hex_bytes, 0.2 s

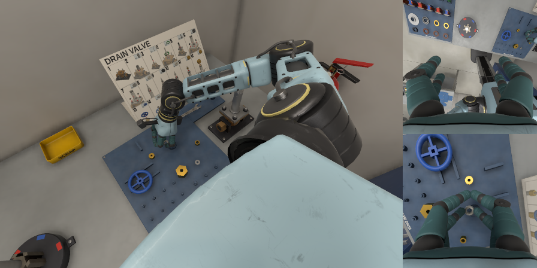R -146 588 335, -31 94 -14, -42 0 91, 0, tips 19 -5 131, 19 8 131, -19 14 131, -19 -17 131. L -416 88 -50, 0 100 0, 61 0 79, 100, tips 19 58 131, 19 -58 131, -19 -58 131, -19 58 131. Base. Head -52 58. Camera 668, 0 85 53, 100 0 0

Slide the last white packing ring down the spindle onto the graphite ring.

75780261A7F380380EFFF8008008008008008008008008008008008008008008008008008001BD800800800800800800800800800800800800800800800800800
